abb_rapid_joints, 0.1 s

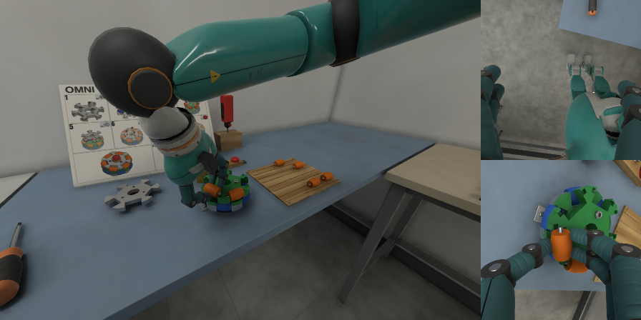R joints 80 47 -82 115 -122 101 -23, 430 -190 69, 27 -40 -88, 25 -85 46, 17, tips 0 -17 145, 12 17 146, -12 17 146. L joints 128 79 -78 102 -54 109 -33, 361 239 453, 0 0 -100, 0 -100 0, 126, tips 0 75 145, 12 -74 147, -12 -74 147. Torso joints 482. Base. Head -40 26. Camera 179 -59 269, 69 -58 -43, -64 -77 0
T_ROB_R: MoveAbsJ [79.5,47.3,-82.2,114.6,-121.6,100.8,-23.3], vmax, fine, tool0;
T_ROB_R: g_MoveTo 17.3;
T_ROB_R: Set_thumb [0.0,-17.4,145.1];
T_ROB_R: Set_index [11.5,16.9,146.1];
T_ROB_R: Set_middle [-11.5,17.2,146.1];
T_ROB_L: MoveAbsJ [127.7,78.7,-78.3,102.0,-53.8,108.9,-33.2], vmax, fine, tool0;
T_ROB_L: g_MoveTo 126.1;
T_ROB_L: Set_thumb [0.0,75.1,145.4];
T_ROB_L: Set_index [11.5,-74.1,146.5];
T_ROB_L: Set_middle [-11.5,-74.1,146.5];
Set_torso [482.3];
Set_base [0.0,0.0,0.0];
Set_head [-40.0,25.7];

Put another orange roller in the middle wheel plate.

T_ROB_R: MoveAbsJ [79.6,46.8,-82.1,113.1,-120.1,100.9,-24.8], vmax, fine, tool0;
T_ROB_R: g_MoveTo 2.8;
T_ROB_R: Set_thumb [0.0,-6.9,141.1];
T_ROB_R: Set_index [11.5,9.7,144.0];
T_ROB_R: Set_middle [-11.5,10.5,143.9];
T_ROB_L: MoveAbsJ [127.7,78.7,-78.3,101.9,-53.8,108.9,-33.2], vmax, fine, tool0;
Set_base [0.0,-0.1,0.0];
